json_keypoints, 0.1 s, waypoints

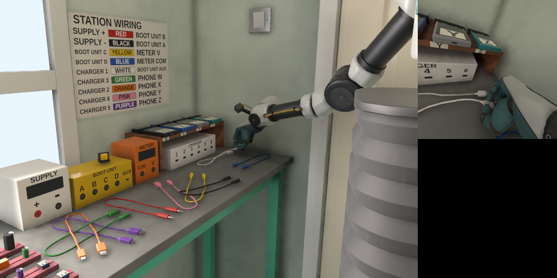R 538 -584 22, 28 9 -96, 61 -78 11, 2, tips 18 34 106, 18 58 108, 7 44 66, -9 41 59, -21 40 54. Base. Camera 154 625 361, 37 -90 -23, -92 -38 0
{"arm": {"points": [504.9, -594.2, 136.7, 531.5, -575.1, 20.8, 544.8, -592.1, 23.1], "thumb": [18.1, 34.0, 105.8], "index": [18.3, 57.8, 108.0], "middle": [6.5, 43.6, 66.0], "ring": [-9.5, 40.7, 59.2], "little": [-21.2, 39.8, 53.7]}, "base": [0.0, 0.0, 0.000]}

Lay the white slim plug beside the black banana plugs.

{"arm": {"points": [504.5, -594.0, 136.6, 531.6, -575.6, 20.7, 544.2, -591.7, 22.9], "thumb": [18.1, 36.8, 103.6], "index": [19.1, 54.7, 106.0], "middle": [6.5, 44.6, 65.5], "ring": [-10.5, 41.4, 58.3], "little": [-21.2, 40.8, 52.8]}, "base": [0.0, 0.1, 0.000]}
